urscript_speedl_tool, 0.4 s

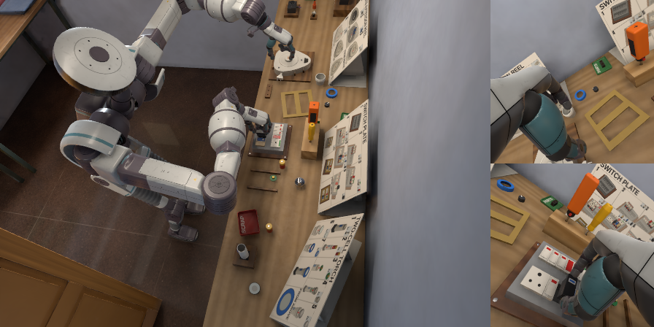R -84 1233 910, 5 100 -1, 98 -5 -21, 23, tips 21 28 153, 23 87 154, 9 55 79. L 35 1080 1217, 0 100 0, -98 0 18, 41, tips 21 -16 153, 21 -101 154, 9 -54 92. Base. Camera 1335, -11 85 51, 99 13 0

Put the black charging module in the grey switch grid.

speedl(in_tool([0.002, 0.001, 0.018, 0.00, 0.00, 0.00]), a=5) # right
rq_move(238) # right
set_thumb([0.000, 0.000, 0.000]) # right
set_index([0.000, 0.000, 0.000]) # right
set_middle([0.000, 0.000, 0.000]) # right
speedl(in_tool([0.000, 0.000, 0.000, 0.00, 0.00, 0.00]), a=5) # left
rq_move(166) # left
set_thumb([0.000, 0.000, 0.000]) # left
set_index([0.000, 0.000, 0.000]) # left
set_middle([0.000, 0.000, 0.000]) # left
set_base([0.000, 0.000, 0.000])
